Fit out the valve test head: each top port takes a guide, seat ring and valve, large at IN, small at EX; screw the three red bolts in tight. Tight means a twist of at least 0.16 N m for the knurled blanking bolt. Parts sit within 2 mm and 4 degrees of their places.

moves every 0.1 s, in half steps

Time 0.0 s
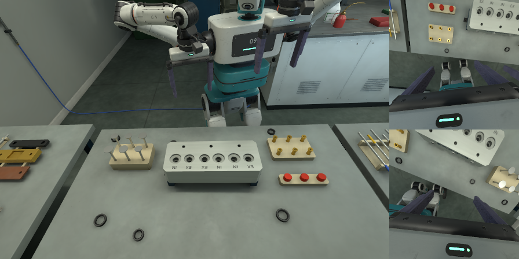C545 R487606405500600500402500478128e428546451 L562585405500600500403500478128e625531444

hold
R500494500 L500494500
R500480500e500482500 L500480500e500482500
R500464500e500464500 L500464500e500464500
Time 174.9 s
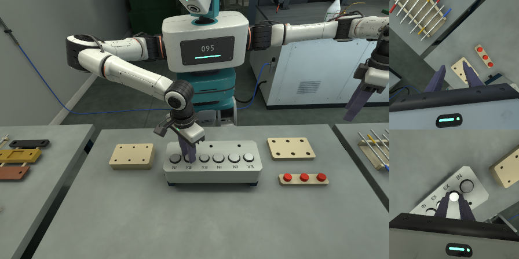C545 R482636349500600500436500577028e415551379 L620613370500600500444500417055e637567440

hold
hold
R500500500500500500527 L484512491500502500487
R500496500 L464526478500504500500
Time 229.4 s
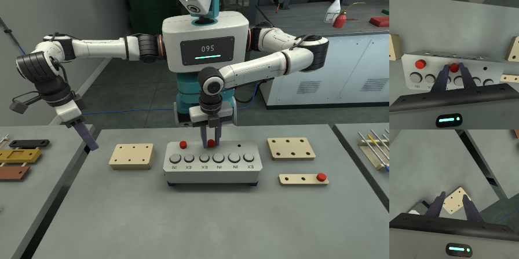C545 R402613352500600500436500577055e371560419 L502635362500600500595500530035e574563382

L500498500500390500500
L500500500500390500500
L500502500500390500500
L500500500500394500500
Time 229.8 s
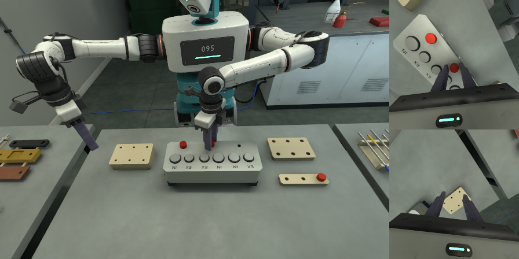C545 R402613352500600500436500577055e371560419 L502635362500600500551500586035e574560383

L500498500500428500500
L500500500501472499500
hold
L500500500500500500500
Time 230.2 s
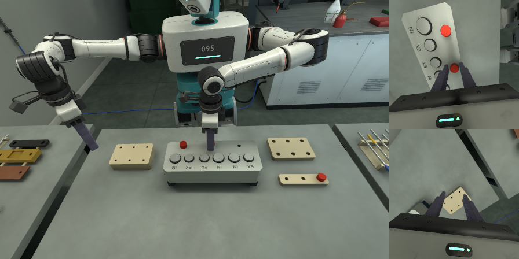C545 R402613352500600500436500577055e371560419 L502635362500600501511499599035e574559383

hold
L500500500500500500465
hold
hold
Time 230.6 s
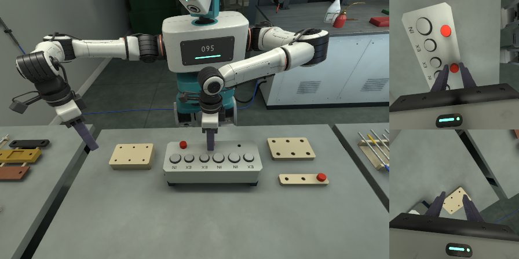C545 R402613352500600500436500577055e371560419 L502635362500600500510500599033e574559383

hold
hold
hold
L500500500500504500500
L500500500500538500500
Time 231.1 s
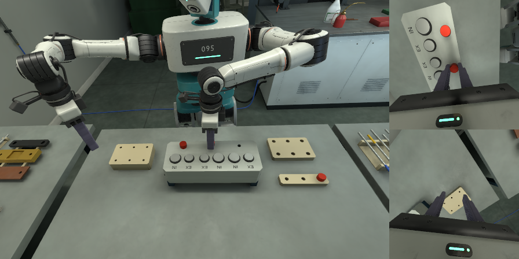C545 R402613352500600500436500577055e371560419 L502635362500600501511499599025e574559383

L500500500500582500500
L500500500499604501500
L500500500499608501500
L500500497500610500500
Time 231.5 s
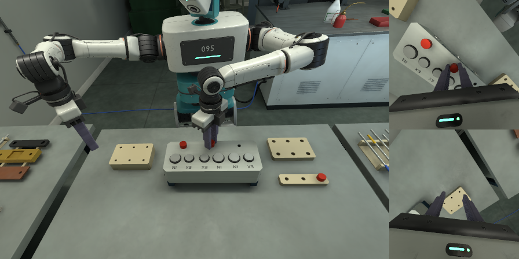C545 R402613352500600500436500577055e371560419 L502635362500600500573500568025e574562382

L500500497500610500500
L499500499499610501500
L499500499499610501500
L499500499500610500500
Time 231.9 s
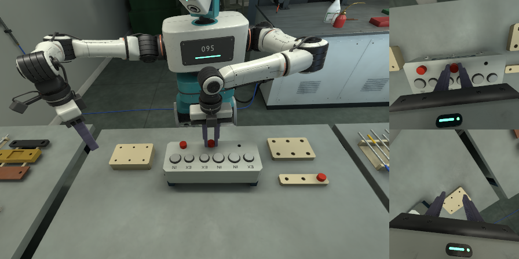C545 R402613352500600500436500577055e371560419 L502635362500600500600500492025e574565382

L499500499500610500500
L499500499501610501500
L499500499501610501500
L499500499500610500500
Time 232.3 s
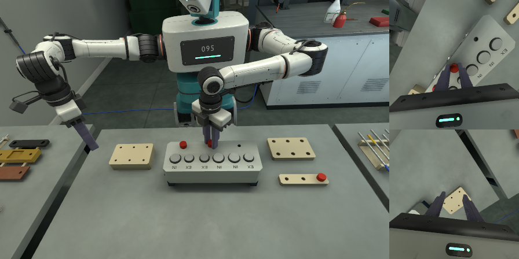C545 R402613352500600500436500577055e371560419 L502635362500600500561500421025e575567382

L499500499501610501500e503502500
L499500499501610501500
L497500500500610500500
L497500500500610500500
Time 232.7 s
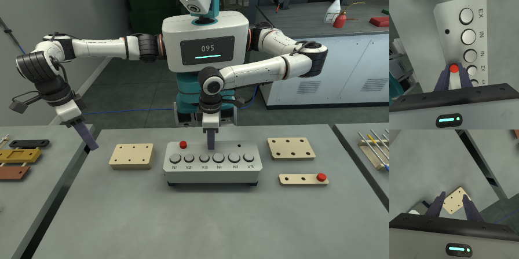C545 R402613352500600500436500577055e371560419 L502635362500600500482500402025e575568382

L497500500501610501500
L497500500500610500500
L497500500500610500500
L499500501500610500500
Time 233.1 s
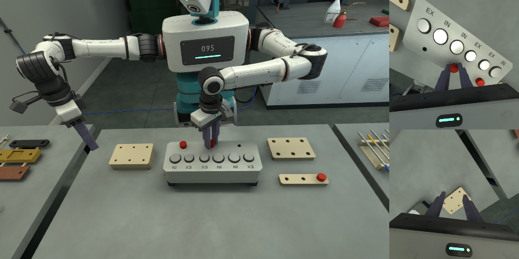C545 R402613352500600500436500577055e371560419 L502636362500600500415500447025e575570381

L499500501500610500500
L499500501501610499500
L499500501500610500500
L499500501500610500500
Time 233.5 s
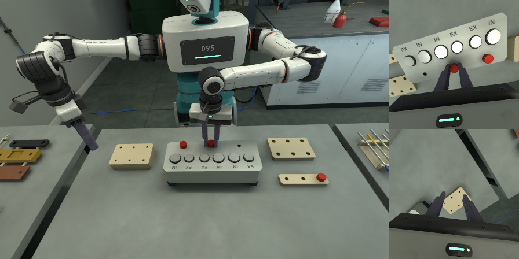C545 R402613352500600500436500577055e371560419 L502636362500600500404500527025e575571381

L500500500501610499500
L500500500500610500500
L500500500500608500500
L500500500500574500500
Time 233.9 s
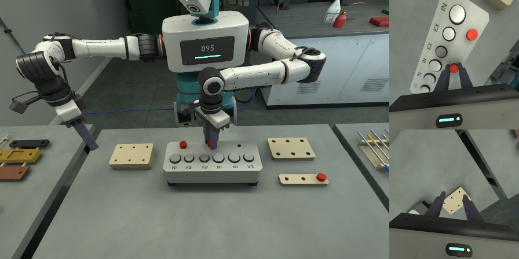C545 R402613352500600500436500577055e371560419 L502636362500600500454500589025e575572381

hold
L500500500500504500500
hold
L500500500500500500510
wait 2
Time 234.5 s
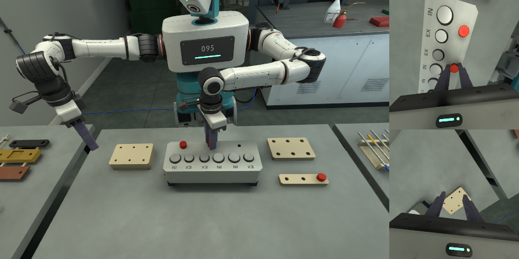C545 R402613352500600500436500577055e371560419 L502636362500600500466500594025e575572381

hold
L500500500500498500500
L500500500500464500500
L500500500500418500500
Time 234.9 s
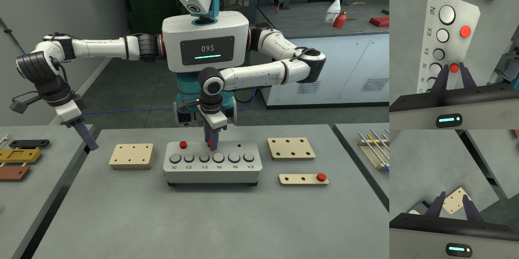C545 R402613352500600500436500577055e371560419 L502636362500600500456500590035e575572381

L500500500500396500500
L500498500500390500500e497490500
L500498500500390500500
L500500500500390500500
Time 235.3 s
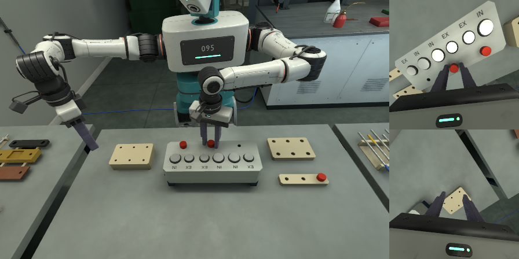C545 R402613352500600500436500577055e371559419 L502635362500600500405500530035e575571381

L501502501500390500500
L500500500500390500500
L500500500501390501500
L500500500501390501500
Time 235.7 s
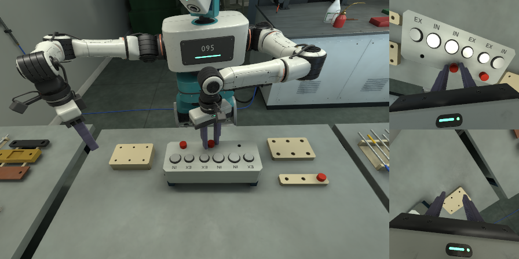C545 R402613352500600500436500577055e371559419 L502636362500600500414500449035e575570381

L500500500500390500500e501488501
L500500500500390500500
L500500500500392500500
L500500500500390500500
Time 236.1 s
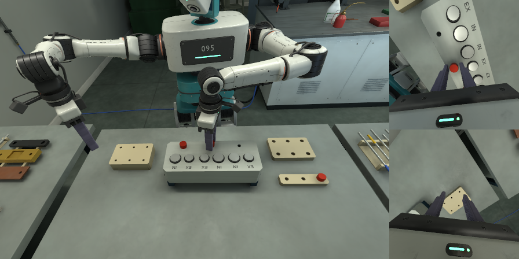C545 R402613352500600500436500577055e371560419 L502636362500600500479500402035e575568382

L500500500500390500500
L500500500500390500500
L500500500500390500500
L500500500500390500500
